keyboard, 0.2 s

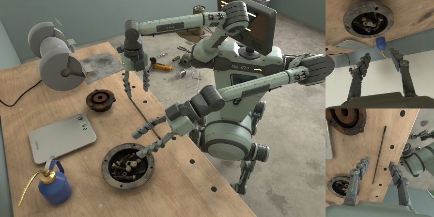R -99 596 725, 0 100 0, 86 0 51, 60. L -64 562 436, -83 50 -25, 29 0 -96, 59. Camera 715, 0 69 72, 100 0 0

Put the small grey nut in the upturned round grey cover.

esc
